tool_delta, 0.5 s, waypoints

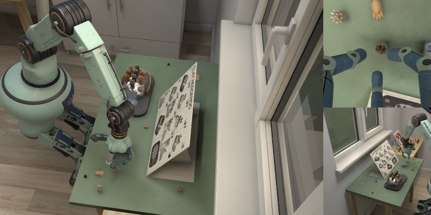R -150 1132 639, -12 97 -20, 50 23 84, 36, tips 0 -26 147, 23 13 147, -22 13 147. Base. Camera 1210, 2 78 63, 100 -2 0

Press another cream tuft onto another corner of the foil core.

R500502508500500500500t500501500i500500500m500500500 B500499500
